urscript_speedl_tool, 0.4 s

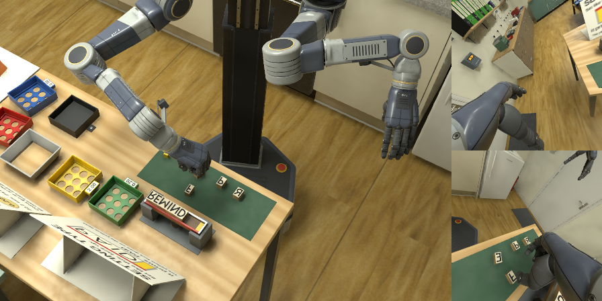R -74 1302 889, 0 100 -1, 100 0 -5, 24, tips 16 19 124, 15 74 126, 7 44 74, -10 40 66, -22 39 59. L 413 1108 858, 0 100 0, 13 0 99, 96, tips 15 12 123, 21 -106 124, 4 -106 125, -13 -107 122, -28 -104 102. Base. Camera 1408, 1 81 59, 100 -1 0

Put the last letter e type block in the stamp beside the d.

speedl(in_tool([0.077, 0.015, 0.072, 0.01, -0.01, -1.23]), a=5) # right
rq_move(191) # right
set_thumb([0.000, 0.000, 0.000]) # right
set_index([0.000, 0.000, 0.000]) # right
set_middle([0.000, 0.000, 0.000]) # right
set_ring([0.000, 0.000, 0.000]) # right
set_little([0.000, 0.000, 0.000]) # right
speedl(in_tool([0.000, 0.000, 0.000, 0.00, 0.00, 0.00]), a=5) # left
rq_move(0) # left
set_thumb([0.000, 0.000, 0.000]) # left
set_index([0.000, 0.000, 0.000]) # left
set_middle([0.000, 0.000, 0.000]) # left
set_ring([0.000, 0.000, 0.000]) # left
set_little([0.000, 0.000, 0.000]) # left
set_base([0.000, 0.000, 0.000])
